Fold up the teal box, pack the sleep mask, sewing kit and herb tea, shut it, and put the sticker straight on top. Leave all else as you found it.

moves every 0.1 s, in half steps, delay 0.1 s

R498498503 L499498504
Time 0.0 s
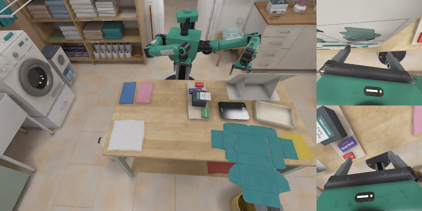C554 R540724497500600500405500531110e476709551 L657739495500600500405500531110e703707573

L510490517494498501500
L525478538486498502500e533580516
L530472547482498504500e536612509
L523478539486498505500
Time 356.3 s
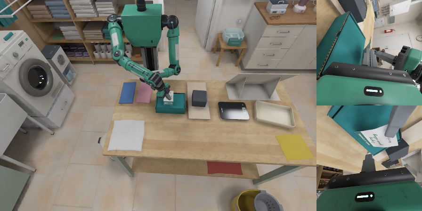C554 R514737437546588491547485587000e421689508 L508739457579526444496412453000e529758545

L497514510e485512521
L498514513504500501500e483512520
L499512514508500499500e483510517
R498496503 L499514512508500499500e483508517
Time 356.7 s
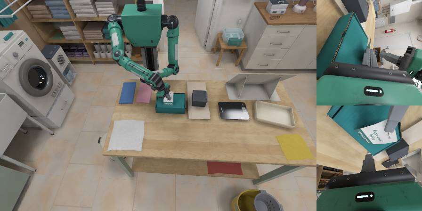C554 R514737437546588491547485587000e421689508 L508742459579527445496413451000e525762551

L499516512508500499500e480508517
L499514509508500499500e478506516
L500514507510500500500e479506515
L498512506510500500500e479504512
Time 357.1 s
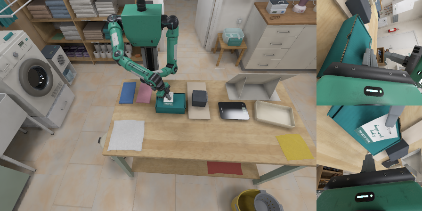C554 R514736437546588491547485587000e421689508 L508746460579530447496416446000e521763555

L499510504508500499500e477504511
L499510504508500499500e479502509
L498508503508500499500e477502508
L499504502506500499500e479502509
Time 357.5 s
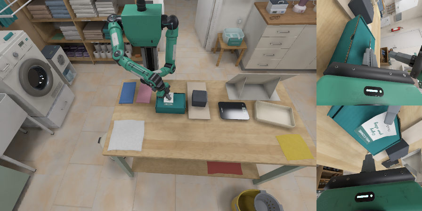C554 R514737437546588491547485587000e421689508 L508749461579533449495420441000e518764558

L499504502e481502509
Le488500506
hold
hold
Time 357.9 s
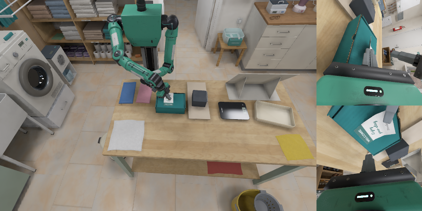C554 R514736437546588491547485587000e421689508 L508750461579534450495421439000e514765560

hold
R499518509
R499538514
R500550517
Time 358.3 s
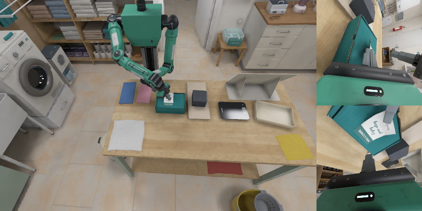C554 R514738438546588491547485587000e421690508 L508750461579534449495421439000e514765560

R501550516
R503550517e505522506
R504544515
R500526510
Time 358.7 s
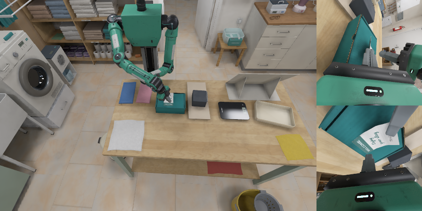C554 R514750441546588491547485587000e420697509 L508750461579534450495421439000e514764560

hold
hold
hold
hold
R500502503503500500500
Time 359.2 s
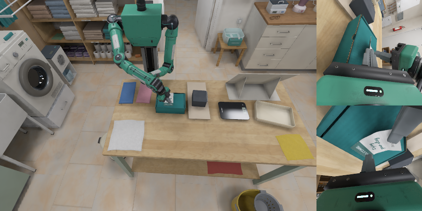C554 R514753442546588491547485587000e420698510 L508750461579534450495421439000e514764560

R500506503
R499508504
R498508503
R496508502
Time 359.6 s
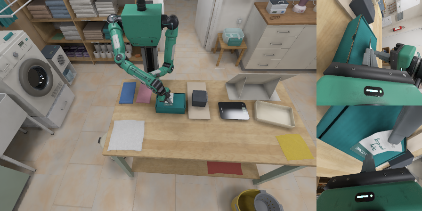C554 R515755442546588492547483587000e422699510 L508750461579534450495421439000e514764560

R498506503
R498506503
R498508503
R498498503
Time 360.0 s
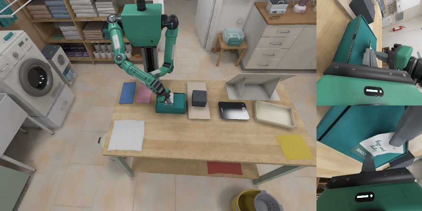C554 R515756442547588492547483587000e422699510 L508750461579534449495421439000e514764560

hold
hold
hold
hold
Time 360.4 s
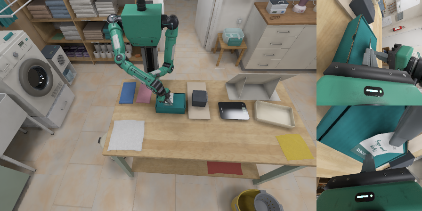C554 R515755442546588492547483587000e422699510 L508750461579534449495421439000e514764560

hold
R498500503
R498502503 L499498502500500500514
L500496500500500500509e490498500
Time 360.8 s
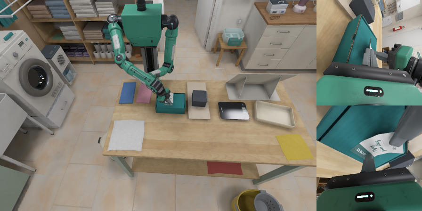C554 R515755442546588492547483587000e422699510 L508750461579534449495421439010e514764560

L500494500e483498503
R498502503 L498492506500500500496
L499488514
L500482520
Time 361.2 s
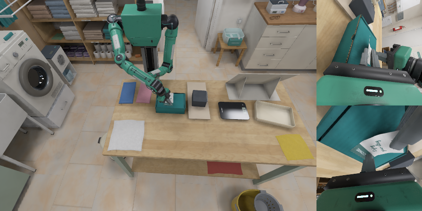C554 R515756442547588492547483587000e422699510 L508748462579534449495421439010e512765562

L502480524
L503480527e486506519
L502480528e472506529
L500486520e476502520
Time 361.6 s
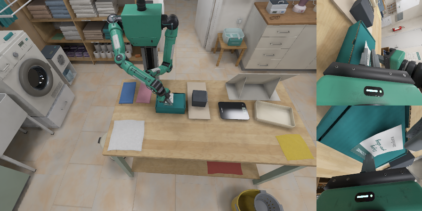C554 R515756442547588492547483587000e422699510 L509745467579535449495421439010e510766566

hold
L499498502
hold
L499496504500500500507
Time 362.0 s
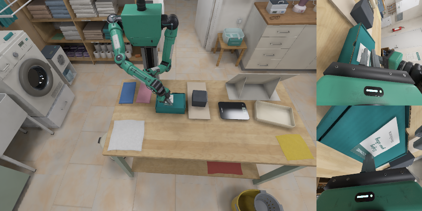C554 R515756442547588492547483587000e422699510 L509744468579534449495421439010e509766567

R499504502499502502500 L506488522500506500500
R499506502 L513482539500512500508
L517478547498514499500
L519478546498514499512
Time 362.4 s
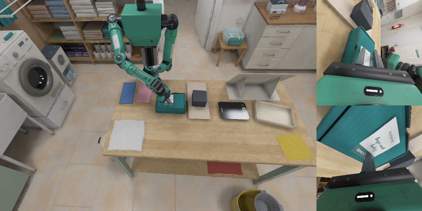C554 R515756442546588491547484587000e422699510 L511741474575534444491421439024e513768574

R499506502500500500500 L523484536500516500500
L532490528500518500513
R499498502 L537494524500520500500e563508536
R496490505 L538496523500520500512
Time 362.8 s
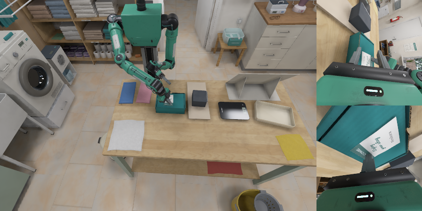C554 R515755442546588491547484587000e422699510 L518739481567534434483421441049e523770582

R491484519 L538496523500520500500
R486482537 L537496524500520500513
R483492547500498500500e468566516 L535494523500522500500
R481504543e487604538 L535496523498522499513
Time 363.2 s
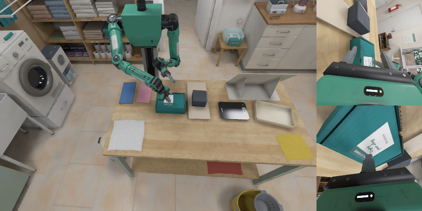C554 R513753448546588491547485587000e414704511 L526738485556535425474421444074e537770591

R485514524500502500500e501578533 L536496521498520499500
R494512508 L538496523500520500513
R498512503 L538496523500520500500
R498510503 L535496523500520500500e585470542
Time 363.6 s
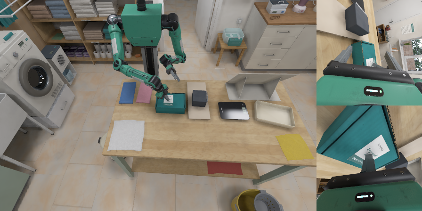C554 R511756450546588490547485587000e414715515 L534738489544534417466421449100e554767602

L521496515500514500500e558476525
Le522490506
hold
hold
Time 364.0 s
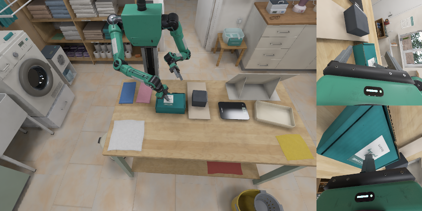C554 R511756450546588490547485587000e414715515 L537737491539534414463421451100e562764605

R498498503
R500490503
R509484509e515500503
R521482515e529510511 L498496503
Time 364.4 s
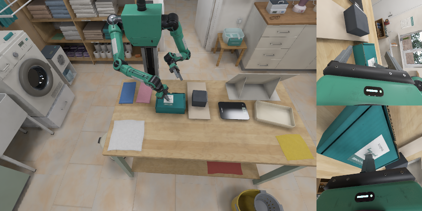C554 R512754451546588491547485587000e415715515 L537738491539534414463421451100e562764605

R527494520e535516516
R526506519e533516516
R516510512
R505512506
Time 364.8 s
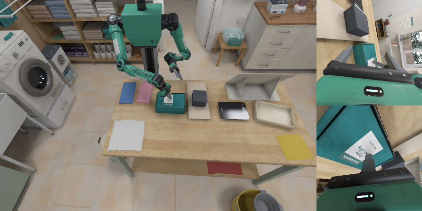C554 R517755454546588491547484587000e421718518 L537737491539534414463421451100e561763605

R498512503
R496508502
R496508502
hold
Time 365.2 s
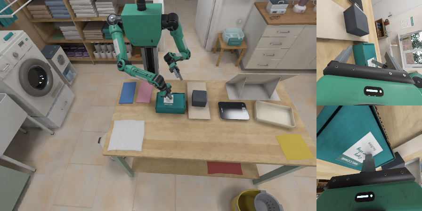C554 R517756454546588490547485587000e421719518 L537737491539534414463421451100e561763605

hold
R496500502
R495490504
R487484515e497520510
R477484525e495542524
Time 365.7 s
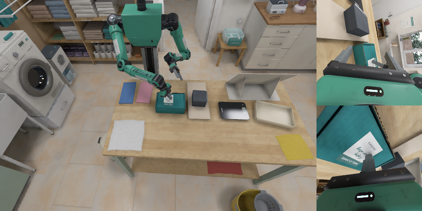C554 R516755455546588491547485587000e420720519 L537738491539534414463421451100e561763605

R472494532e492550529
R474504528e491542526
R483512517e495526516
R493512507
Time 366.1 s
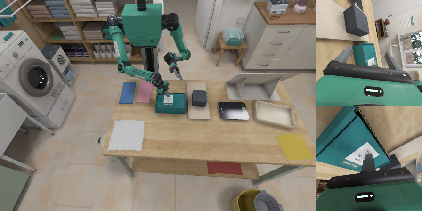C554 R512755460546588491547485587000e418729524 L537737491539534414463421451100e561764605

R499510502
R499508502
R499508502
hold
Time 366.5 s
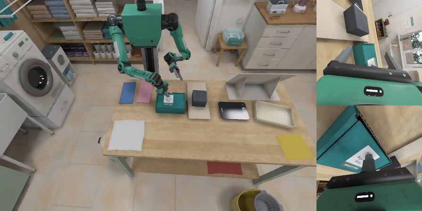C554 R511756460546588490547485587000e418730525 L537737491539534414463421451100e561764605

hold
R499498502
R500490503
R509484509
R518482516e526502509
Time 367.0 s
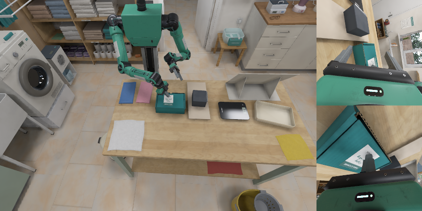C554 R512755460546588491547485587000e418729525 L537738491539534414463421451100e561764605

R523492519e533508516
R525506520e528510516
R513512512e516506509
R504512505
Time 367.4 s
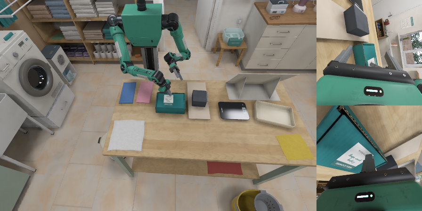C554 R517755463546588491547484587000e423731527 L537737491539534414463421451100e562764605

R499510502
R498510503
hold
hold
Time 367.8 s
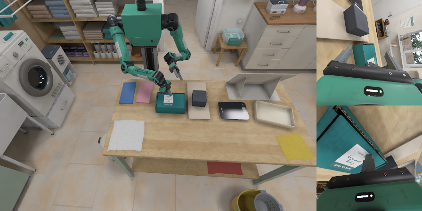C554 R517756463546588490547485587000e424732528 L537737491539534414463421451100e561764605

R498496503
R496482502502498501517
R487462498498492499500
R474446491494486498530
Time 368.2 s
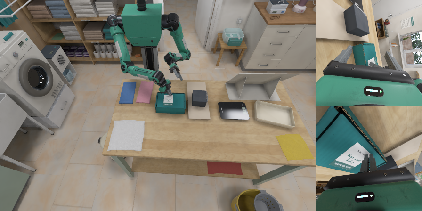C554 R516753463546588491545485588017e424731527 L537737491539534414463421451100e561764605

R465442490491484499500
R467444491493482500517
R468446489493482500500
R469446488493482500516
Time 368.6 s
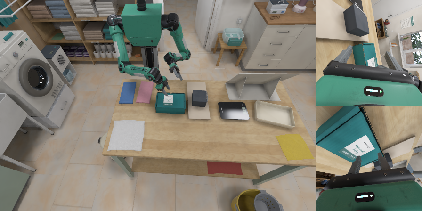C554 R510741460548588492534490594051e419727523 L537737491539534414463421451100e561764605

R468446489493482500500
R467446488491482499516
R468446489491482499500e476472478
R467446491493482500517
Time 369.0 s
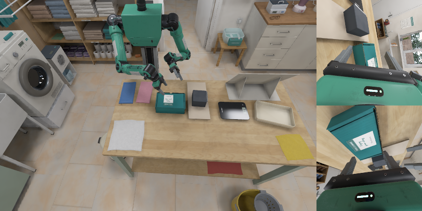C554 R504732458549587493522495597083e416723520 L537737491539534414463421451100e562764605

R467446491493484500500
R470450493493484500500
R481466496
hold
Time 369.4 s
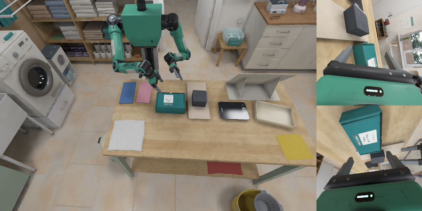C554 R498721456550587494510500599100e411717516 L537737491539534414463421451100e562764605

R498498503500500500500
hold
hold
R497498500
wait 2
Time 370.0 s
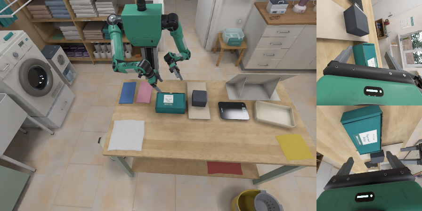C554 R498721455550587495510500599100e411717516 L537737491539534414463421451100e562764605

hold
hold
hold
R498498503
